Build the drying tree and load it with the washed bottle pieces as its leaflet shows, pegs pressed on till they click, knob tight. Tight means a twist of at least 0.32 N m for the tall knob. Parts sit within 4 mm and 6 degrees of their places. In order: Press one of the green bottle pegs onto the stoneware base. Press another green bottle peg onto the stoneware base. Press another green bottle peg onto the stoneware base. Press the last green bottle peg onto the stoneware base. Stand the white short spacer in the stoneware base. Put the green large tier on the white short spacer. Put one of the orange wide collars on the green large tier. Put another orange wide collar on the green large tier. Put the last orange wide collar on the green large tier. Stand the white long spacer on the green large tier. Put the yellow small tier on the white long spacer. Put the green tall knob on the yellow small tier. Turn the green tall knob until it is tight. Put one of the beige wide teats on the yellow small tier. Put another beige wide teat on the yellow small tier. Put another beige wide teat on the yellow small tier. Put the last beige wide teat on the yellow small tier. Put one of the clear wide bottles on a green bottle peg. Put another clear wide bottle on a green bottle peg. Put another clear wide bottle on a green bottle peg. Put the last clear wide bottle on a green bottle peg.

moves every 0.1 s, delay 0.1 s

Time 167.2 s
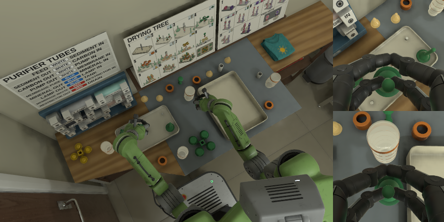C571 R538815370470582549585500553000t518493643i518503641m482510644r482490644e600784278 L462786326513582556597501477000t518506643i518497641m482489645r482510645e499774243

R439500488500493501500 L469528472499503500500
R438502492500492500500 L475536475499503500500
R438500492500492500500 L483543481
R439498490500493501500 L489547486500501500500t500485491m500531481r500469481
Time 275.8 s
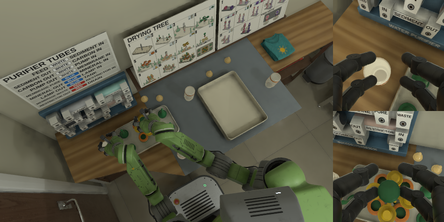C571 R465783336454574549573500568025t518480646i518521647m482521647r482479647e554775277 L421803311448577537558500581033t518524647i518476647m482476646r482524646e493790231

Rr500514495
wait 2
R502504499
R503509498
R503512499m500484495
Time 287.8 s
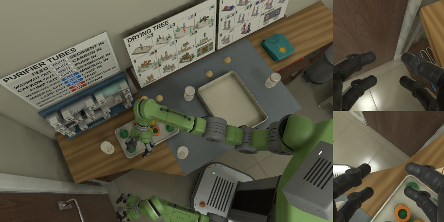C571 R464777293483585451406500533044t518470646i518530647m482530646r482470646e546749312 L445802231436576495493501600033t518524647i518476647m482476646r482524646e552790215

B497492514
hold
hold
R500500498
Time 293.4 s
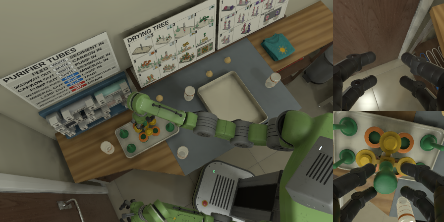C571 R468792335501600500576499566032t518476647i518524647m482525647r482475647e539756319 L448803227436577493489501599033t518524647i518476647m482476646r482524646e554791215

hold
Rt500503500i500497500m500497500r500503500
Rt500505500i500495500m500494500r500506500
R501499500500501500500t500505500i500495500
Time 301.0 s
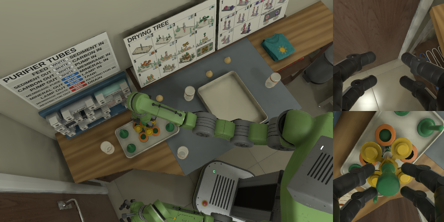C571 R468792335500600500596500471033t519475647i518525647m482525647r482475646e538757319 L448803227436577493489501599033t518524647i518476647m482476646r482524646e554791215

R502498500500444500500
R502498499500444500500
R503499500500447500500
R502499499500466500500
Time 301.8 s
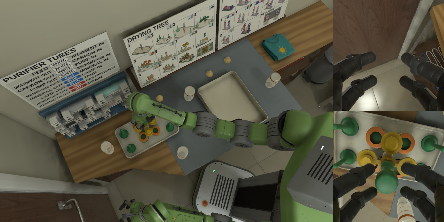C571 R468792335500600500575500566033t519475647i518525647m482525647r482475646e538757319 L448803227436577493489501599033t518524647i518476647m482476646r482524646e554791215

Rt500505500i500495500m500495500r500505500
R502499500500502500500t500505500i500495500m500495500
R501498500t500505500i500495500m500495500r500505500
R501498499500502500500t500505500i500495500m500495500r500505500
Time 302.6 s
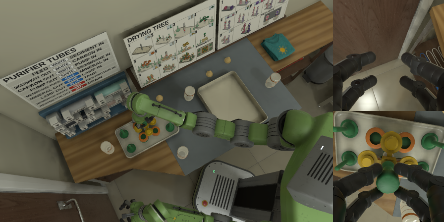C571 R468791335500600500578500562011t519486647i518514647m482514647r482486647e538757319 L448803227436577493489500599033t518524647i518476647m482476646r482524646e554791215

R503500500500505500500t500506498i500492497m500493497r500507497
R503500500500520500500t500516492i500478488m500479489r500521489
R503499500500537500500t500525486i500468480m500469481r500532480
R503498500500549500500t499525485i500467478m500469480r500533479
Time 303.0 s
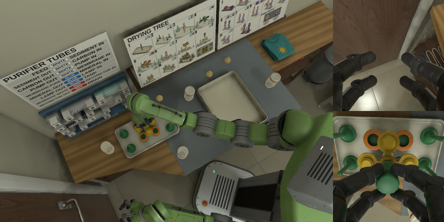C571 R468792335500600500588500547005t519489646i518510645m482508644r482489645e538756319 L448803227436577493489501599033t518524647i518476647m482476646r482524646e554791215

R502497500500554500500t499525485i500465477m500468479r500534478
R502497500500556500500t499525485i500465476m500468478r500535477
R502497501500556500500
R502496501500556500500t498525485i500464476
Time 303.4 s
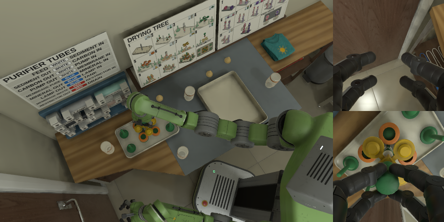C571 R468792334500600500596499472002t520491645i518509645m482506644r482491644e540752319 L448803227436577493489500599033t518524647i518476647m482476646r482524646e554791215

R502496502501556500500t498525485
R503496502501557500500
R503496502501557500500e501491501
R503496502500556500500t498524486i500466477m500469479r500534478e500497501
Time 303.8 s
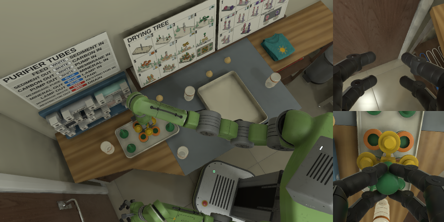C571 R467792334501600500547500412001t520492644i518508645m482506644r482491644e541747318 L448803227436577493489500599033t518524647i518476647m482476646r482524646e554791215

R504496502500556500500e499500501
R504496502500556500500t498523487i500466478m500470480r500533479e499500501
R504496502500556500500e499498501
R504496502500556500500t498522488i500468480m500471482r500531481e499498501
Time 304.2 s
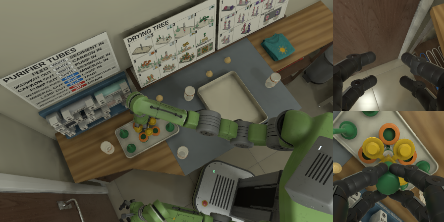C571 R467792335500600500470500405001t520492645i518509645m482506644r482491644e541747318 L448803227436577493489501599033t518524647i518476647m482476646r482524646e554791215

R504496501500557500500t498521488m500472482r500530482e499499501
R504496501500556500500t498520489i500469481m500473483r500529483e497500501
R504496501500556500500t498519490i500471483m500474485r500527484e498498501
R504496501500556500500t498518490i500472484m500476486r500526485e499497501
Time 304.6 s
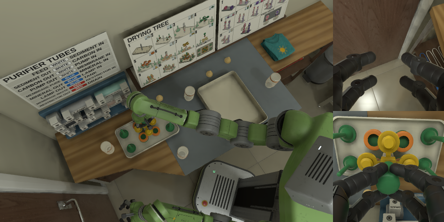C571 R467792335500600499410500455001t520492645i518509645m482507644r482492645e541747318 L448803227436577493489501599033t518524647i518476647m482476646r482524646e554791215

R504496501500556500500t498517491i500473485m500477487r500525487e497500501 Le498498501
R504497500500556500500t498516492i500475487m500478488r500523488e498500501
R504497501500556500500t498515493i500476488m500479489r500522489e498499501
R504497501500556500500t498514493i500477488m500481490r500521489e498498501
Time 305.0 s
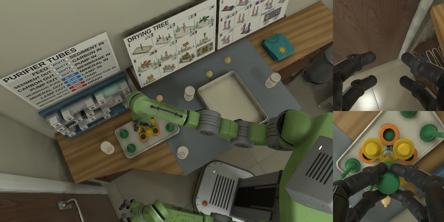C571 R467792335500600500406500534002t520492646i518510646m482507645r482492645e541747318 L448803227436577493489501599033t518524647i518476647m482476646r482524646e554791215

R504497500500556500500t498513494i500478490m500482491r500519491e498499501
R504497500500556500500t498512494i500481491m500484492r500517492e498498500
R504497500500556500500t498511495i500482492m500486493r500515493e498499500
R504498500500556500500t498510496i500484493m500488495r500513494e498500500
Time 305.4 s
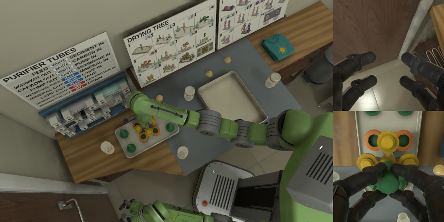C571 R467792335500600500458500591003t520491646i518510646m482507645r482491646e542747318 L448803227436577493489501599033t518524647i518476647m482476646r482524646e555791215

R504498500500553500500t498509496i500485494m500489495r500512495e497498500
R503498500500534500500t498508496i500487494m500490496r500511495
R503498500500513500500t498507497i500488495m500492497r500510496
R503498500500502500500i500489496m500493497r500508496
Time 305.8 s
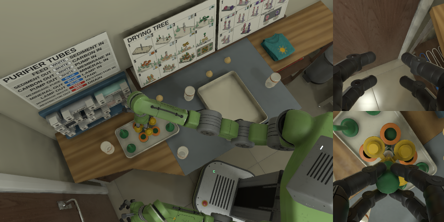C571 R468792335500600500517500598004t520490647i518510646m482508645r482491646e542746318 L448803227436577493489501599033t518524647i518476647m482476646r482524646e555790215

Rt499506497i500490496r500508497
Ri500491496m500494497r500508497
Rt499501498i500496497m500499498r500503498
R503498499500498500500t499492500i500506500m500509501r500493500
R503498500500497500500t499487500i500513500m500516501r500486500
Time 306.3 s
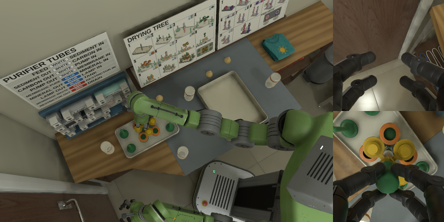C571 R468792335500600500518500598006t520489646i518511646m482508645r482490646e542746318 L448803227436577493489501599033t518524647i518476647m482476646r482524646e555790215

R503497500500497500500t499486501i500514501m500517502r500486501
R503499500500498500500t499491501m500511501r500489501
R501500499500495500500t499497500i500504500m500504500r500496500
R500500499500478500500r500499500
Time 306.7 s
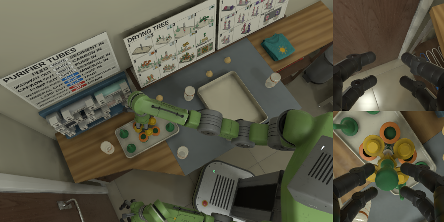C571 R468791335500600500515500599034t519475647i518524647m482525647r482475647e542746318 L448802227436577493489500599033t518524647i518476647m482476646r482524646e555790215

R501499500500460500500t500501500
R502499500500449500500
R502499499500445500500
R502499499500444500500
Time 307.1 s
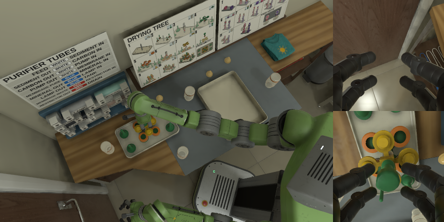C571 R468791335500600500450500587033t519476647i518525646m482525646r482475646e541749318 L448803227436577493489501599033t518524647i518476647m482476646r482524646e555790215

R502499499500444500500e496505501
R501500500500444500500e497501501
R501499500500444500500e497498501
R501499501500444500500e498499501
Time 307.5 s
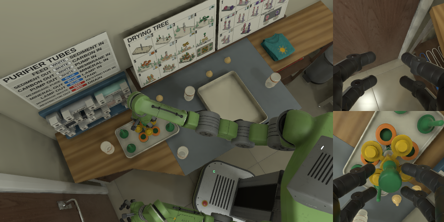C571 R468792335500600500406500534033t519476647i518525646m482525646r482475646e540751318 L448803227436577493489500599033t518524647i518476647m482476646r482524646e554791215

R502499501500444500500e498499501
R502500500500444500500e498499501
R501499500500444500500e498498500
R501500500500444500500e498499500
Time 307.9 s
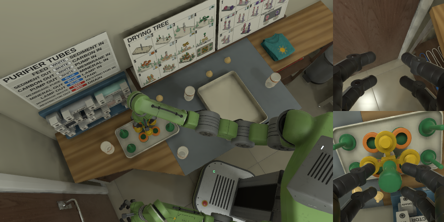C571 R468792335500600500410500456033t519476647i518525646m482525646r482475646e540750319 L448803227436577493489501599033t518524647i518476647m482476646r482524646e554790215

R501499500500444500500e498499500
R502499500500444500500e498500500
R503499500500444500500e499500500
R503499500500444500500e499500500
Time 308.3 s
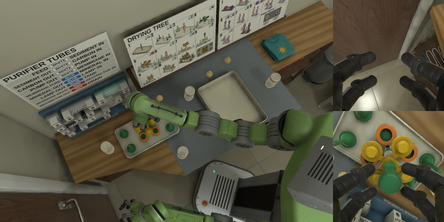C571 R467792335500600500469500405033t519476647i518525646m482525646r482475646e540750319 L448803227436577493489501599033t518524647i518476647m482476646r482524646e554790215

R502499500500444500500e498500500
R502499500500443500500e499501500
R501499500500444500500e498500500
R501499500500444500500e498499500
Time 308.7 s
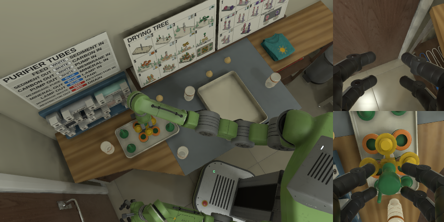C571 R468791335500600500547500412033t519476647i518525646m482525646r482475646e540750319 L448803227436577493489500599033t518524647i518476647m482476646r482524646e554791215

R502499499500444500500e499500500
R502499499500444501500e499501500
R502500499500444501500e499501500
R502499500500444500500
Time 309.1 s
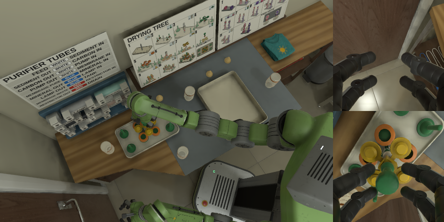C571 R468791335500600500596500471033t519476647i518525646m482525646r482475646e540750319 L448803227436577493489501599033t518524647i518476647m482476646r482524646e554791215

R502500500500444500500
R501500500500444500500
R501500500500447500500
R502499499500466500500
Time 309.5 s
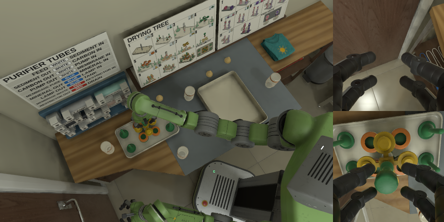C571 R468792335500600500588500548033t519476647i518525646m482525646r482475646e540753319 L448803227436577493489501599033t518524647i518476647m482476646r482524646e554790215

R502499499500486500500
hold
hold
R502499501t500504500i500497500m500498500r500503500
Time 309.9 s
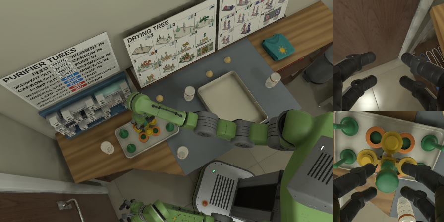C571 R468792335500600500575499566033t519476647i518525646m482525646r482475646e539754319 L448803227436577493489501599033t518524647i518476647m482476646r482524646e554790215

R502499501500502500500t500506500i500495500m500496500r500505500
R501499500t500506500m500496500
R501499499500502500500t500506500i500495500m500496500r500505500
R501499499500502501500t500506500i500495500m500496500r500505500
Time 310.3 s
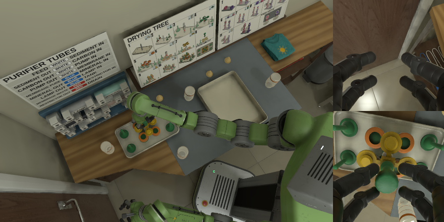C571 R468792335501600500577499564021t519483647i518520646m482521646r482480646e539754319 L448803227436577493489501599033t518524647i518476647m482476646r482524646e554790215

R502499500500502501500t500506500i500495500m500496500r500505500
R502499500500502500500t500506499i500495500m500496500r500505500
Rt500500499i500495500m500496500r500505500
R502499501500502500500i500495500m500496500r500505500
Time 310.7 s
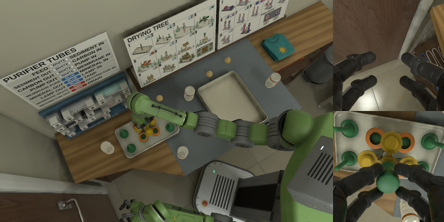C571 R468791335500600500578500562012t519486647i518514647m482516646r482486647e539754319 L448803227436577493489500599033t518524647i518476647m482476646r482524646e554790215

R503499501500505500500i500498500m500496500r500502500
R503499501500520500500i500501500m500496500r500500499
R502499500500537500500t500505498i500493497m500494498r500509497
R502499500500549500500t500517492i500476488m500479489r500524488
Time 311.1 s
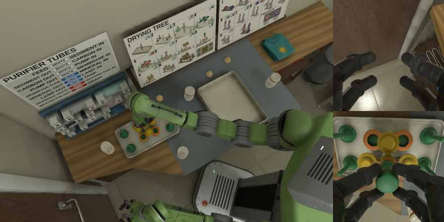C571 R468792335500600500592500539011t519485646i518512646m482511646r482487646e540752319 L448803227436577493489500599033t518524647i518476647m482476646r482524646e554790215

R502499501500554500500t500526486i500464478m500467479r500536478
R502498501500556500500t500528484i500462474m500466476r500538474
R503497502500556500500t499526485m500467478
R503497501501556501500m500467477r500537475e501493500
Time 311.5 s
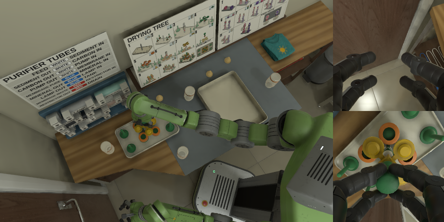C571 R468792334501600500596499472000t520492644i518508645m482507644r482491645e541749318 L448803227436577493489500599033t518524647i518476647m482476646r482524646e554790215

R503497501501556501500e500498500
R503497501500556500500t498522487i500465476m500468479r500536476e498499501
R503497502500556500500e497498501
R503497502500557500500e497498501
